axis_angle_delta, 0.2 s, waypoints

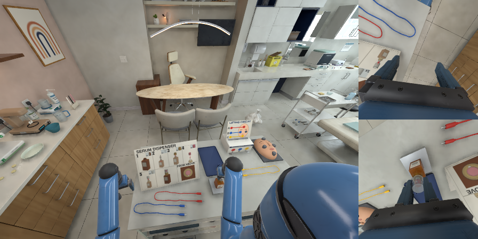R 360 -385 151, 17 -8 -98, 39 92 0, 28. L 471 197 144, 0 0 -100, 0 100 0, 94. Base. Camera 112 -26 900, 74 -24 -63, -31 -95 0

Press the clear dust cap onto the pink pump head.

right position: 0.0 0.0 -0.1; rotation: -0.24 -0.97 0.10 0.1; gripper: 1.8
left position: 0.0 0.0 0.0
base: 0.0 0.0 0.0
